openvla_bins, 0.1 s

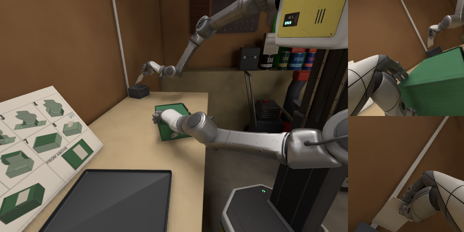R -217 -310 1207, -71 32 63, -50 -86 -13, 0, tips 17 43 134, 25 55 135, 7 57 135, -11 51 130. L -30 47 717, -26 49 83, 63 74 -23, 75, tips 11 -5 134, 25 -97 136, 6 -97 135, -11 -97 131. Camera 1263, -4 -90 -43

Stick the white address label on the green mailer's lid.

128 128 128 128 128 128 0 128 128 128 128 128 128 128 128 128 128 128 128 128 128 128 128 128 128 184 128 128 128 128 128 128 128 128 128 128 128 128
